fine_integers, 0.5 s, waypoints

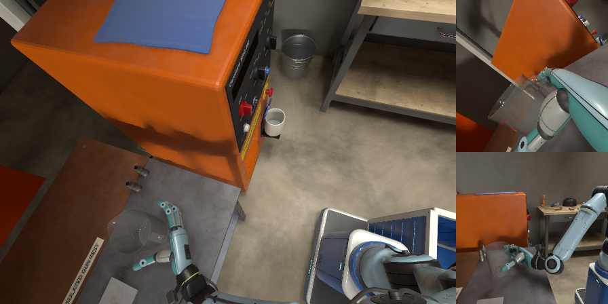R 1008 145 930, 99 8 -10, 8 -100 1, 114, tips 17 -35 134, 25 150 130, 5 146 135, -15 146 130, -34 140 109. Camera 688 47 1581, 24 -31 -92, -93 -34 -13
100808,14456,92953,-22978,-1007,-20722,11420,1719,-3499,13432,2501,14980,12970,452,14606,13471,-1468,14634,13011,-3372,14004,10918

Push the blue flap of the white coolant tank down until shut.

97404,13980,93274,-22976,-1006,-20721,11420,1751,-3640,13179,2503,14768,13146,458,14763,13336,-1462,14821,12854,-3455,14396,10514
